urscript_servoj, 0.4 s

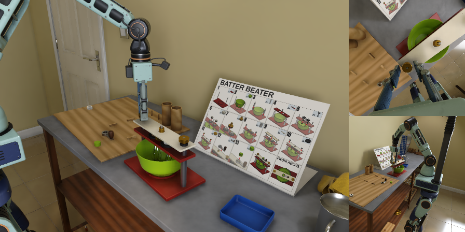R joints -17 34 -50 103 31 58 164, 479 -170 193, 0 0 -100, -49 -87 0, 46. Torso joints 435. Base. Camera -59 -905 559, 63 67 -39, 73 -68 0
servoj([-0.2936, 0.5973, -0.8742, 1.7950, 0.5374, 1.0111, 2.8633])
rq_move(170)
set_torso([0.435])
set_base([0.000, 0.000, 0.0000])

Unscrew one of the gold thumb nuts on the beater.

servoj([-0.2939, 0.5964, -0.8747, 1.7949, 0.5368, 1.0119, 2.8636])
rq_move(244)
